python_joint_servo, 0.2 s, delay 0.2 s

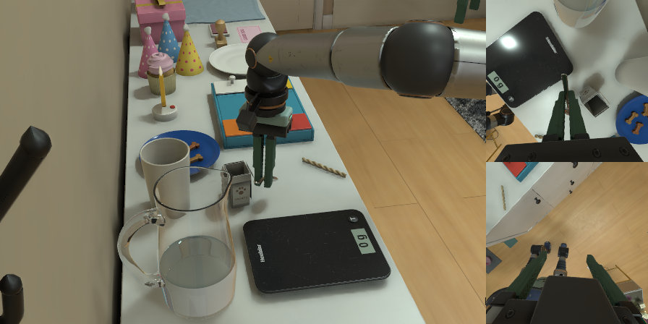R joints 104 40 -81 108 -74 103 -109, 388 -151 273, 0 0 -100, 0 -100 0, 80. L joints 101 39 -123 66 106 -73 -50, 542 343 87, -2 7 -100, 95 31 0, 6. Torso joints 364. Camera 100 989 679, 49 -65 -58, -81 -59 -1
right.servo_j([1.811, 0.697, -1.415, 1.893, -1.292, 1.801, -1.899])
right.gripper.move(0.080)
left.servo_j([1.758, 0.684, -2.145, 1.147, 1.845, -1.273, -0.873])
left.gripper.move(0.006)
torso.move(0.364)

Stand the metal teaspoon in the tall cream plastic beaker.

left.servo_j([1.788, 0.572, -2.181, 1.136, 1.742, -1.361, -0.961])
